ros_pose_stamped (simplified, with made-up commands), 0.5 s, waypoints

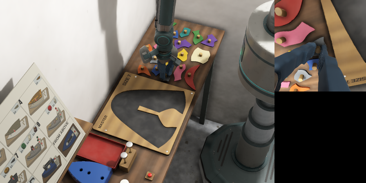R 474 120 21, 0 0 -100, 57 82 0, 13. Camera 76 1197 1336, 28 -56 -78, -92 -39 -5
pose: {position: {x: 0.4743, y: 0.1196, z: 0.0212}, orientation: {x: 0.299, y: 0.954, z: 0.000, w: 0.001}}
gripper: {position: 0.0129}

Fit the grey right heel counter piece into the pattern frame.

pose: {position: {x: 0.4670, y: 0.1263, z: 0.0514}, orientation: {x: 0.291, y: 0.957, z: 0.001, w: 0.001}}
gripper: {position: 0.0096}
